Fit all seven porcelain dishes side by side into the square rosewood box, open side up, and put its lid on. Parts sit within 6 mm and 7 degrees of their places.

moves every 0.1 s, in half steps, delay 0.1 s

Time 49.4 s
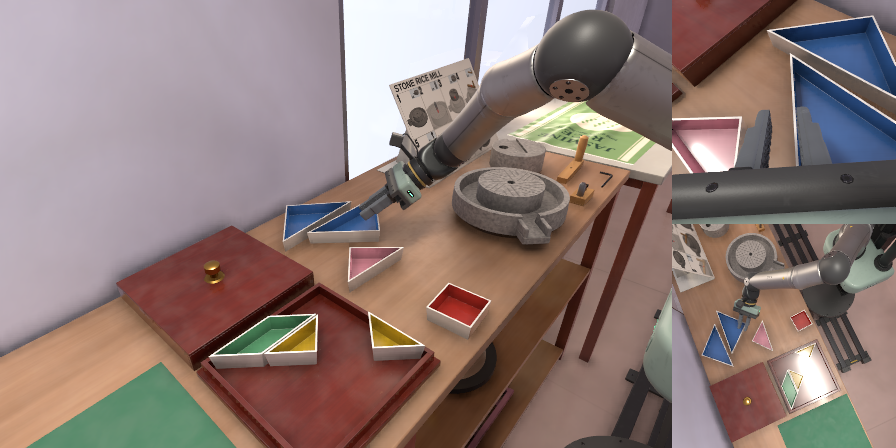C532 R508618453420560500500500600022e570528383

R497508503
hold
hold
hold
R491506501
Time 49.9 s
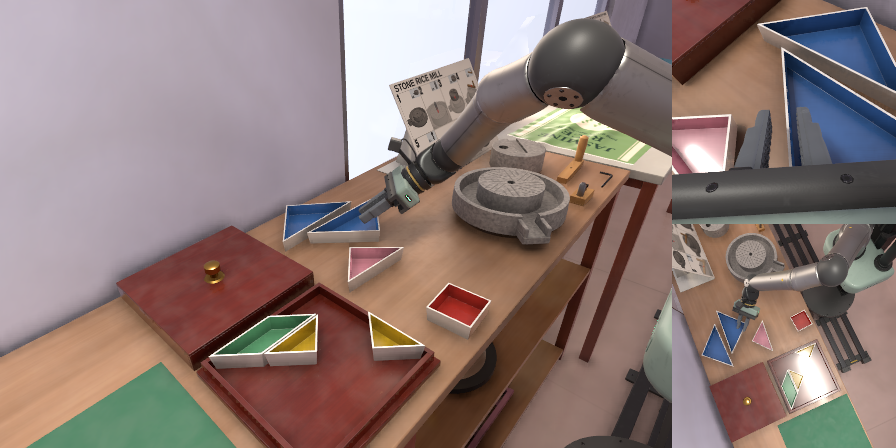C532 R508621454421561501501500600022e570529384

R484516502
R478528502
R476534501
R482532501502500501500
R493528501
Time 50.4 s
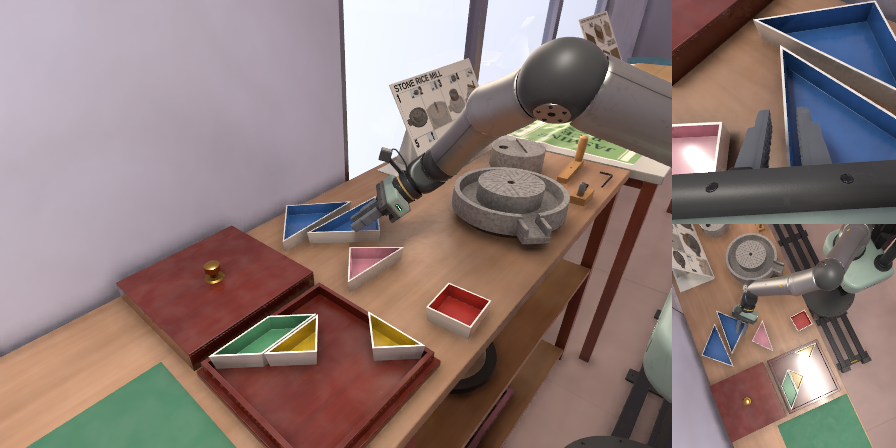C532 R503627455421561501501500600022e568534385

R498520499
R500512500
R500504500
hold
R500500500500500500478
